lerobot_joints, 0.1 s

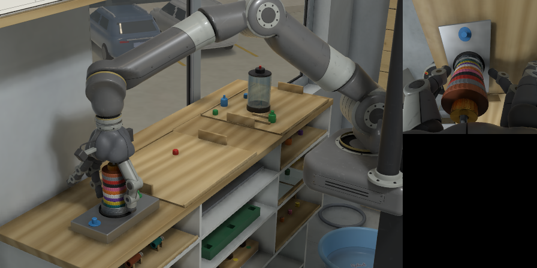R joints -42 45 18 70 -35 80 44, 456 537 63, -3 0 -100, 99 -11 -3, 85, tips 0 -55 176, 30 123 159, 0 53 178, -30 125 156. Torso joints 664. Base. Camera -487 1555 812, 52 -76 -39, -82 -57 1
{"j1.pos": -42.3, "j2.pos": 44.9, "j3.pos": 18.2, "j4.pos": 69.9, "j5.pos": -34.8, "j6.pos": 80.5, "j7.pos": 43.7, "grip.pos": 56, "thumb_x.pos": 0.0, "thumb_y.pos": -55.0, "thumb_z.pos": 176.1, "index_x.pos": 30.3, "index_y.pos": 122.6, "index_z.pos": 158.9, "middle_x.pos": 0.0, "middle_y.pos": 53.3, "middle_z.pos": 178.4, "ring_x.pos": -30.3, "ring_y.pos": 125.0, "ring_z.pos": 156.5, "t1.pos": 663.6, "forward.pos": 0.0, "left.pos": 0.0, "turn_left.pos": 0.0}

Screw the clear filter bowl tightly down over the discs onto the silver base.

{"j1.pos": -42.5, "j2.pos": 43.4, "j3.pos": 17.9, "j4.pos": 69.7, "j5.pos": -35.5, "j6.pos": 82.2, "j7.pos": 43.1, "grip.pos": 84, "thumb_x.pos": 0.0, "thumb_y.pos": -79.4, "thumb_z.pos": 176.1, "index_x.pos": 30.3, "index_y.pos": 125.1, "index_z.pos": 156.5, "middle_x.pos": 0.0, "middle_y.pos": 78.7, "middle_z.pos": 178.0, "ring_x.pos": -30.3, "ring_y.pos": 125.0, "ring_z.pos": 156.4, "t1.pos": 663.6, "forward.pos": 0.0, "left.pos": 0.0, "turn_left.pos": 0.0}
